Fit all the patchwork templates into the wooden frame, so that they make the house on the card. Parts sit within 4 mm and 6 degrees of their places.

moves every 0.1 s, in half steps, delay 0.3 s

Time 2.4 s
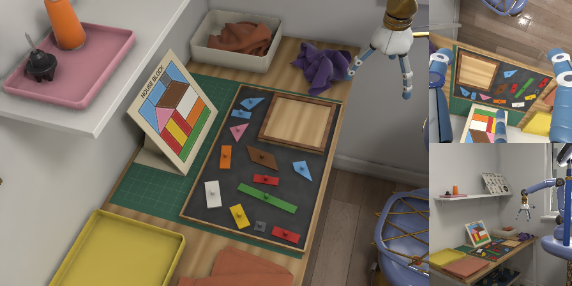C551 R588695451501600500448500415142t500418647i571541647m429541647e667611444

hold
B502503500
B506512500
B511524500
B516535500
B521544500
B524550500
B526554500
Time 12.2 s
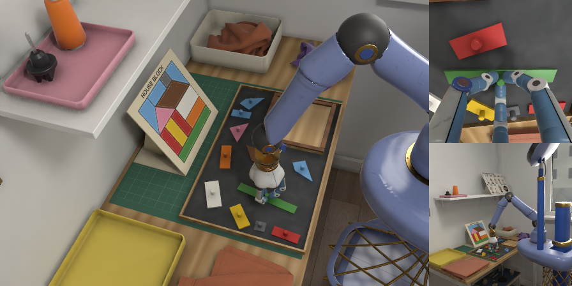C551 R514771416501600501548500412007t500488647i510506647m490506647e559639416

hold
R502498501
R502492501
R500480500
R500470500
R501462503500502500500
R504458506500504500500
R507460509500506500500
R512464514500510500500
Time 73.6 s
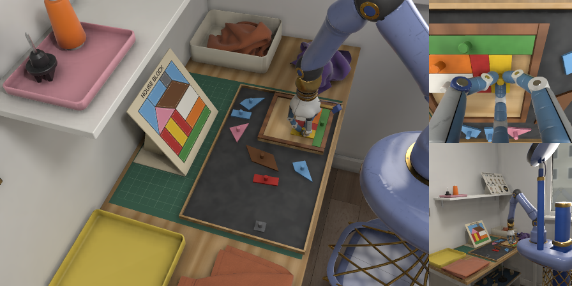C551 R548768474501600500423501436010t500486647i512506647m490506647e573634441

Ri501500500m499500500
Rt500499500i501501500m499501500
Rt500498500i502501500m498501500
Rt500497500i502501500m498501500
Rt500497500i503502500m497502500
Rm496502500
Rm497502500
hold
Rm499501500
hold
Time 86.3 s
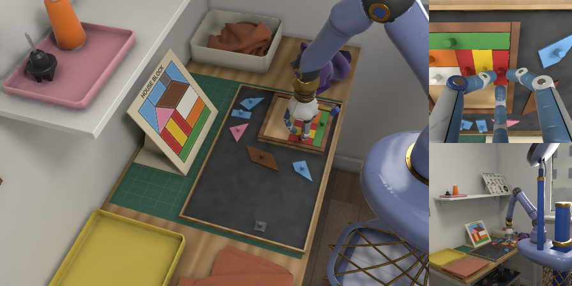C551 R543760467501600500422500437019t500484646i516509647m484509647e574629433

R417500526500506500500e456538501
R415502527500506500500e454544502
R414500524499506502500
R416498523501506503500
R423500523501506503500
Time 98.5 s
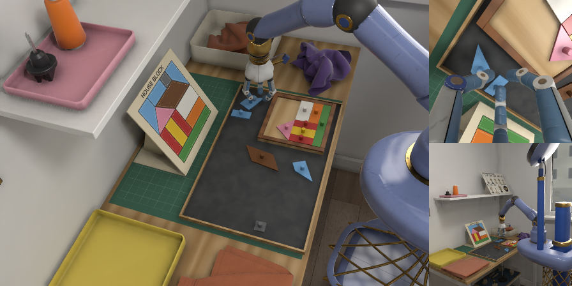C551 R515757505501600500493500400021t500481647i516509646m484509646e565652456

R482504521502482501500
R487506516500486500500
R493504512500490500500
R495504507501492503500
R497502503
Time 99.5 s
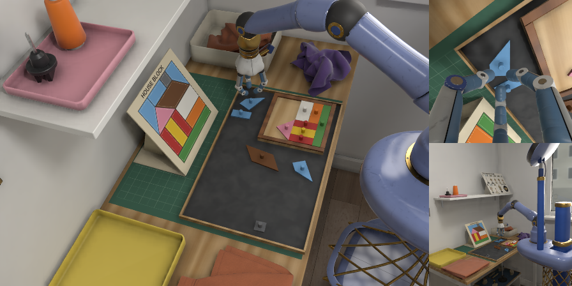C551 R508759512500600500516500401021t500481647i516509646m484509646e564661462

R501518498
R501524498
R501528498
R501530498
R500530500
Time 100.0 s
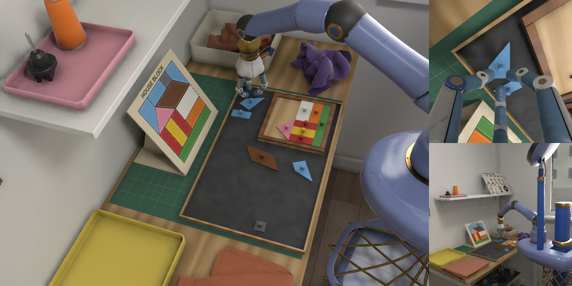C551 R509762512500600500516500401021t500481647i516509646m484509646e563663462

R500528500
R500520500
R500512500
hold
hold
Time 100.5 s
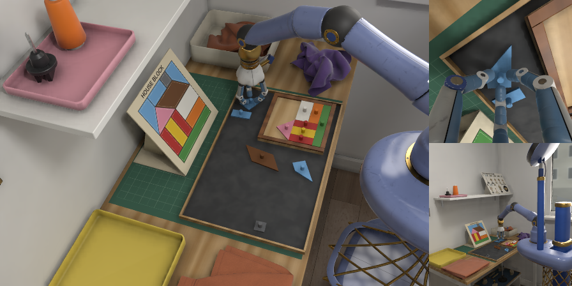C551 R509770512501600500516500401021t500481647i516509646m484509646e562667463

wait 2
Rt500503500i498499500m502499500
Rt500505500i496498500m504498500
Rt500505500
Rt500505500i496498500m504498500
Rt500505500i496498500m504498500
Rt500505500i496498500m504498500
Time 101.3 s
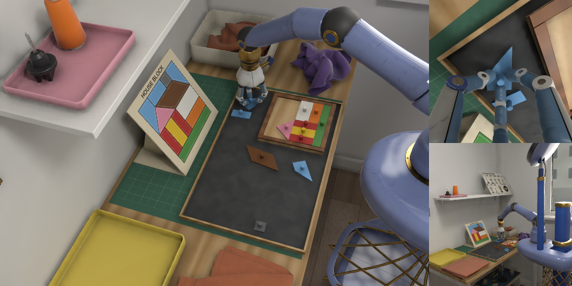C551 R509771512500600500516500401016t500485647i514508646m486508646e562668464

Rt500501499i499499499m501499499
Rt500506497i493496496m507496496
Rt500510494i487492492m512493492
Rt500513493i484490490m516491490
hold
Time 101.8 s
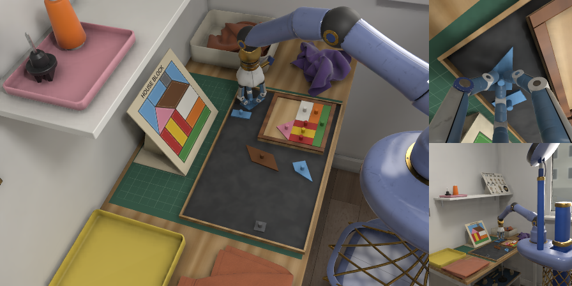C551 R509770512500600500516500401010t500488647i511507647m488507647e562668464

hold
R500492500
R500482500i485492490m514491491
R502472501
R502464501
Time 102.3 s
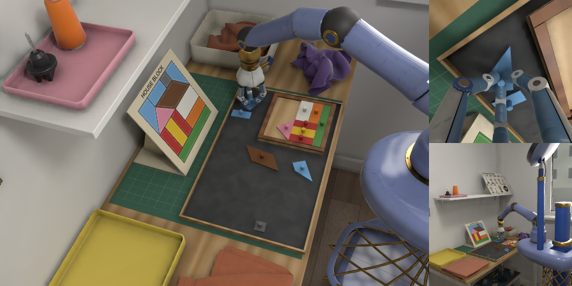C551 R509770512500600500516500401007t500490646i510506646m490506646e562667463

R503460499500502500500
R502460494500504500500
R503468488500508500500
R506480485498514499500
R508488482500518500500
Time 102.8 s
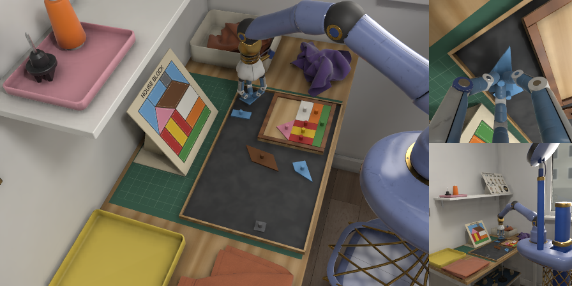C551 R509762512500600501515501401007t500490646i510506646m490506646e564661462

R510496476500520500500
R513498471498524499500
R512500468498528499500e495478472
R515500465501530498500e494476469
R515498465501530498500e501474472
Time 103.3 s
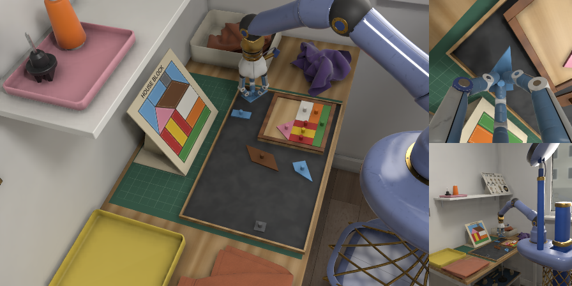C551 R511758507500600500500500400007t500490646i510506646m490506646e565654458

R518498464500532500500e502474475
R517498466498534499500e502476475
R518498464498534499500
R519500460500536500500
R517498460500534500500
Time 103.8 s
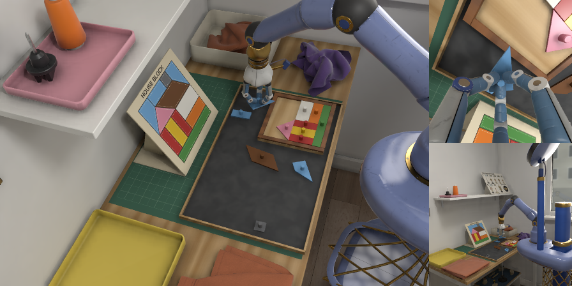C551 R516758497500600501470501404007t500490646i510506646m490506646e565647450

R515498461498534499500
R516500463499532497500
R516500463501532498500
R514500467500530500500
R513500471498526499500
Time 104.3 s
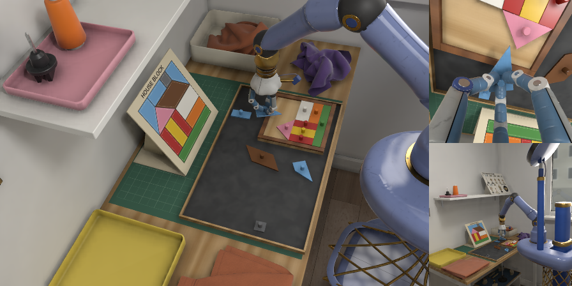C551 R521757487500600500441500419007t500490646i510506646m490506646e566641442

R511500474498524499500
R510502476500522500500
R509504480500516500500
R506508485500512500500
R505516489499508497500
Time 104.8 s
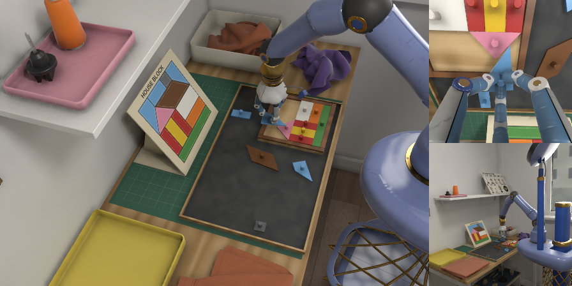C551 R524758479500600500422500438007t500490646i510506646m490506646e566637436

R502522494499504497500
R501524498500502500500i485493491
R500524500
R500518500
R499512502
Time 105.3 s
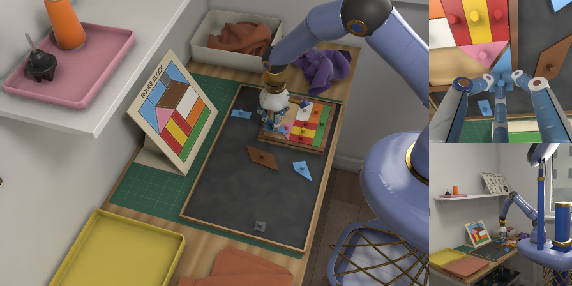C551 R526762475501600500417501445007t500490646i510506646m490506646e564639436

hold
R500502500
hold
hold
R501500498500502500500
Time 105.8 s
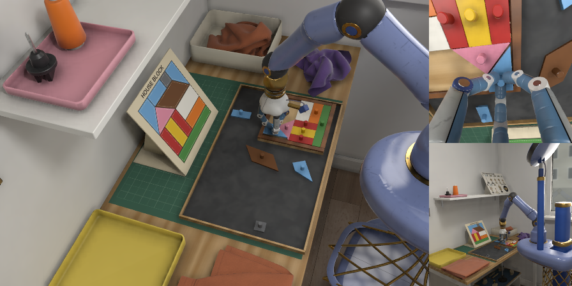C551 R526766475501600500417501445007t500490646i510506646m490506646e563641437

R501502498500504500500
R500504500
R502506501500502500500
R502508501
R500508500
hold
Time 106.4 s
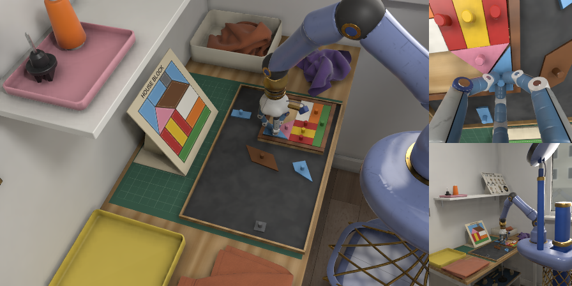C551 R526766475501600500416501446007t500490646i510506646m490506646e563641437

R501500498
R501500498
hold
hold
Rt500506497i492496496m507495496
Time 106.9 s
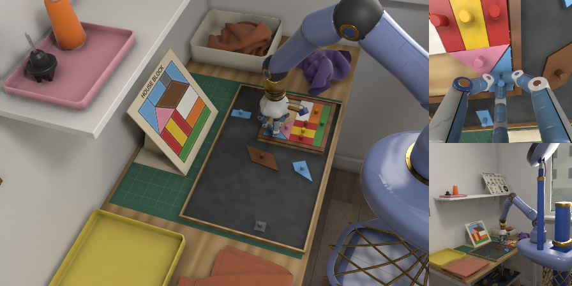C551 R526768475501600500415501447007t500490646i510506646m490506646e562642437

Rt500501500i499500500m501500500
Rt500499500i501500500m499500500
R500502500t500498500i501501500m499501500
Rt500498499i501501499m498501499
Rt500497500i502501500m498501500
Rt500493500i505503500m495503500
Rt500492501m496502501
Rt500492501m498501501
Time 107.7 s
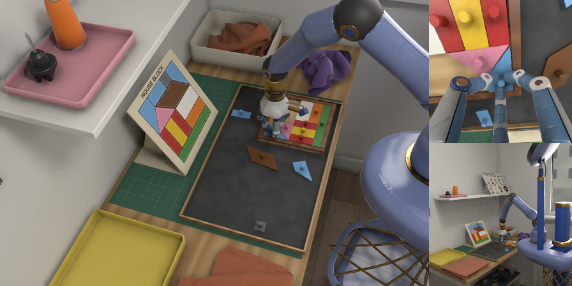C551 R526768475501600500415501447012t500487646i512507646m487508646e562642437

hold
R500500500m499500501
Ri500500501
Rt500499500
Rm498501500
Rt500501500
R499498502t500502500i500499500
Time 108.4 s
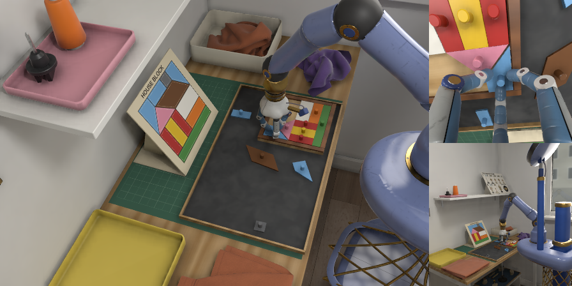C551 R526768475501600500415501447024t500478646i516510647m484509647e562642437

R499492502t500502500e499496491
R500482500m501500500
R499472497t500501500
R501466498500502500500
R505464493500506500500
R509470484500512500500
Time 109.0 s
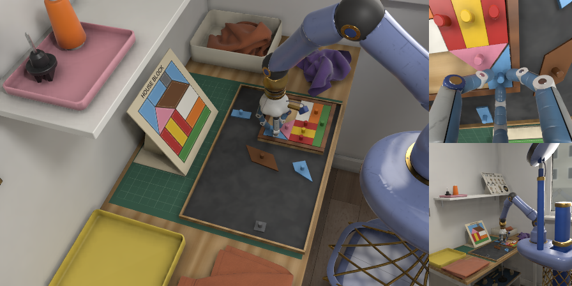C551 R526764475501600500415501447023t500481646i517509647m483510646e563640435

R512478477500516500500
R514486473500520500500
R516494468500524500500
R520500463500528500500
R522500459498530499500
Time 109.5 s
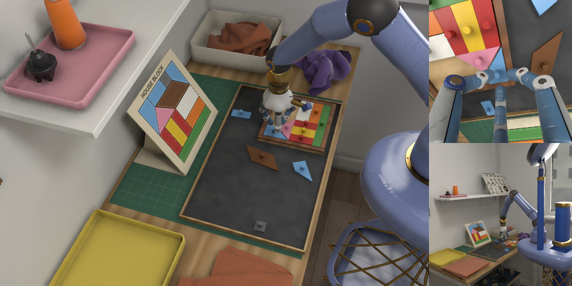C551 R528757470500600500409500458022t500481646i517509647m484510646e567634430

R523498457498530499500
R523498456501532498500
R524498454501534498500
R526500455498532499500
R525500456498532499500
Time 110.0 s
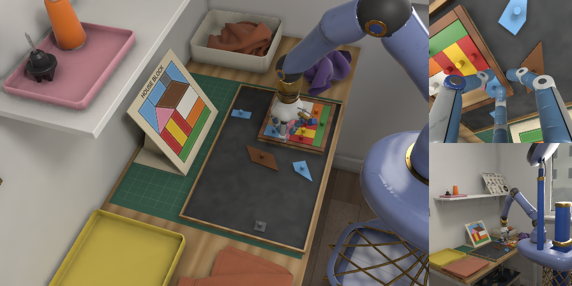C551 R535757459500600500401500485022t500481646i517509647m484510646e570630422

R523498457500530500500
R521500461500528500500
R519504465500526500500e505496472
R515506470498524499500
R512506472498520499500
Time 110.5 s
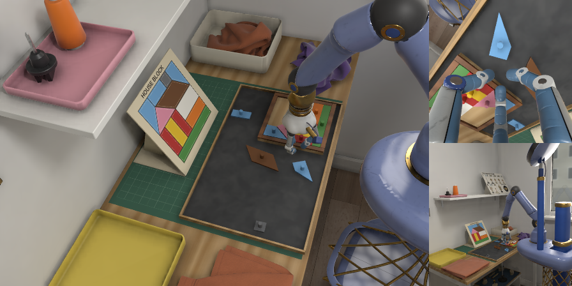C551 R541757447500600500401500515022t500481646i517509647m484510646e574626415

R510506481500514500500
R505504487500510500500
R503502493
hold
R500500500
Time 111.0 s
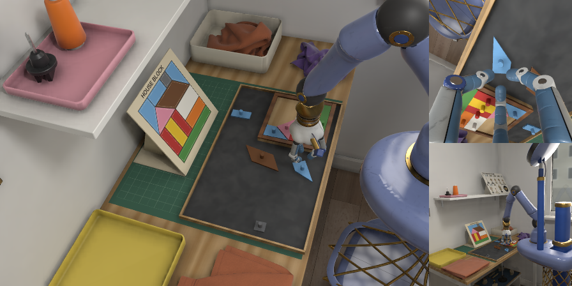C551 R545758440500600500405500532022t500481646i517509647m484510646e574626410

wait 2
R500504500
R500510500500502500500
R498518499
R499524497
R501528498
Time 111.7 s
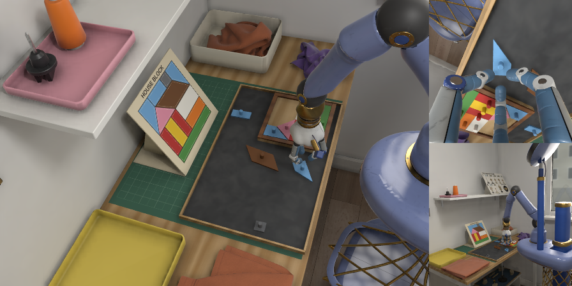C551 R545759440500600499405500532022t500481646i517509647m484510646e573626411

R501530498
R501528498
R501526498
R500520500
R500512500
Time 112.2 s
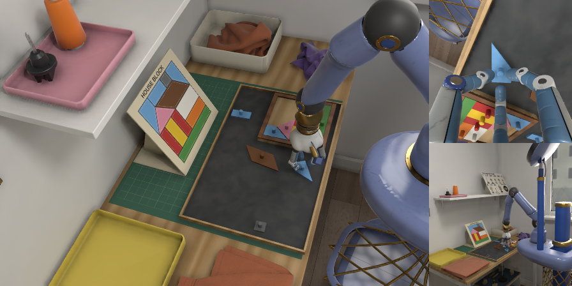C551 R545767439500600499406500533022t500481646i517509647m484510646e568631414

R500506500
R500502500
hold
hold
Rt500502500i497499500m502499500
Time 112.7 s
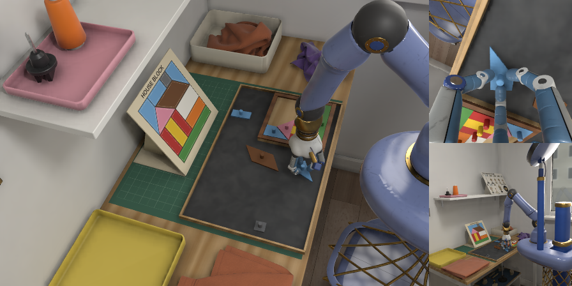C551 R545771439500600500406500533022t500481646i517509647m484510646e566633416

Rt500505500i495498500m504497500
Ri495498500
Rt500505500i495497500m504497500
Rt500505500i495497500m504498500
Rt500505500i495497500m504498500
Rt500502499i497498498m503498499
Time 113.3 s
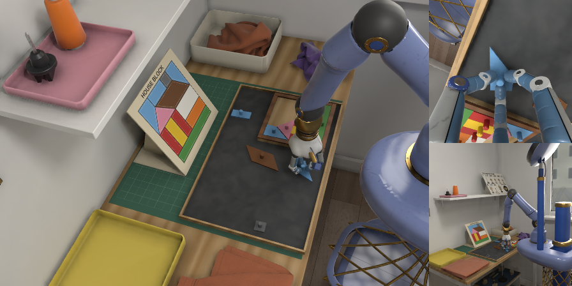C551 R545771439500600499406500533012t500486646i512507647m487507647e566633416

Rt500506496i491494494m509495494
Rt500511493i485491489m515491490
Rt500513493i484491489m516491489
Rm515491491
hold
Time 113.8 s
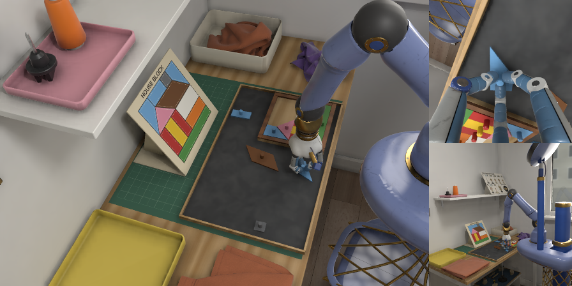C551 R545771439500600499406500533007t500488646i509505646m490506646e566633416

Ri485491491
hold
hold
R500490500
R500482500
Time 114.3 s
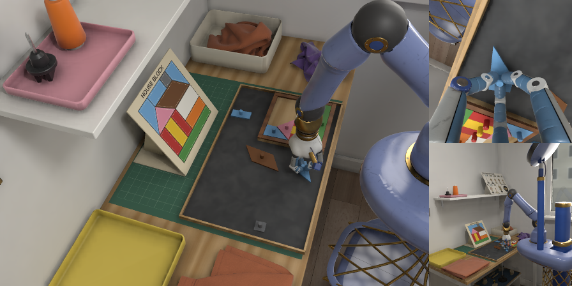C551 R545771439500600499406500533007t500488646i509505646m489505646e566633416

R502472501
R503464503
R501460507500498500500
R499462513501494498500
R496468520501490498500
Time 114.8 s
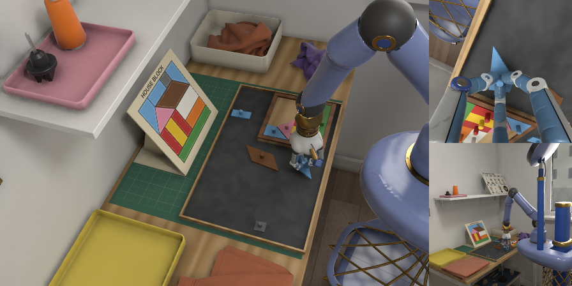C551 R545765439500600499406500533007t500488646i509505646m489505646e570629413

R495478526500486500500
R496490535500482500500
R496496544500480500500
R497500549500476500500
R496500555500472500500e490510528
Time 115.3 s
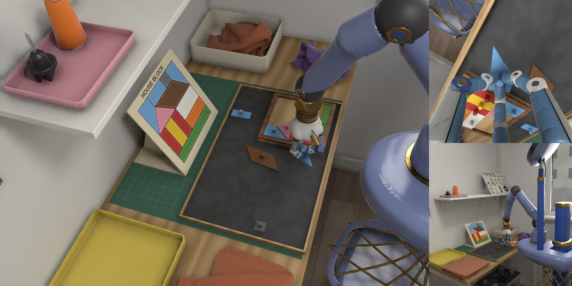C551 R544758446500600499402500522007t500488646i509505646m489505646e574626414

R496500559500470500500e489512530
R497498564502470501500e494510539
R496498570502468501500i487490491m516492490
R495498572500466500500
R495500574500464500500
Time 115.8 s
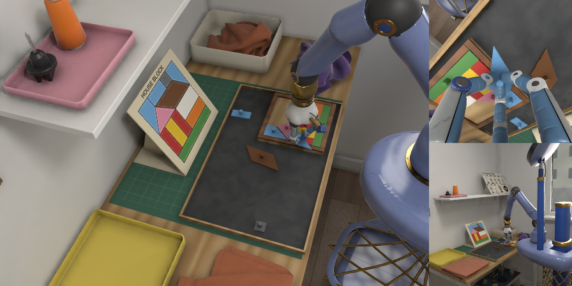C551 R543757459500600499400500499007t500488646i509505646m489505646e572628421

R496500575502466501500
R495498572502466501500
R494496569502466501500
R494498569502468501500
R495500567500468500500
